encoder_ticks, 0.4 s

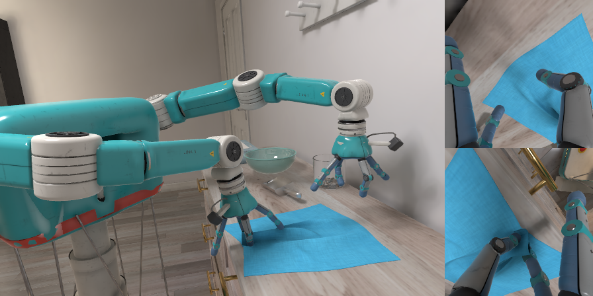R joints 91 4 -80 66 82 -73 -57, 450 131 875, 13 15 -98, -75 67 0, 0, tips 0 -6 125, 82 0 119, 0 7 125, -79 0 120. L joints 96 43 -101 43 -64 82 -26, 625 324 960, -1 1 -100, 75 -66 -1, 65, tips 0 39 123, 93 0 111, 0 -39 123, -96 0 108. Torso joints 417. Camera 788 -381 1215, -59 78 -20, 80 59 -9
3084,2089,1142,2803,2976,1222,1402,0,0,-6,125,82,0,119,0,7,125,-79,0,120,3141,2534,899,2532,1317,2984,1748,65,0,39,123,93,0,111,0,-39,123,-96,0,108,417

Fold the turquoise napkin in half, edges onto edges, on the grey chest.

3081,2087,1139,2800,2976,1224,1400,0,0,14,113,84,0,118,0,-18,108,-75,0,121,3078,2489,901,2482,1306,2935,1730,65,0,39,123,96,0,108,0,-40,123,-96,0,108,417
